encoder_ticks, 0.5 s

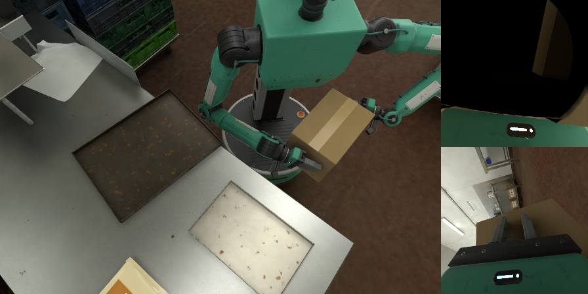R joints -5 15 -31 125 -129 44 56, 429 45 693, 43 88 -21, -16 -16 -97, 30. L joints 55 85 -117 128 -24 62 132, 146 224 710, -45 -89 0, 0 0 100, 30. Torso joints 445. Camera 807 -354 1710, -45 3 -89, 9 100 -1
1995,2220,1699,3466,586,2543,2689,30,2674,3010,720,3505,1778,2757,3546,30,445

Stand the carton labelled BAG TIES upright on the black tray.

1975,2193,1693,3476,527,2552,2708,30,2681,2993,732,3511,1764,2753,3578,30,497
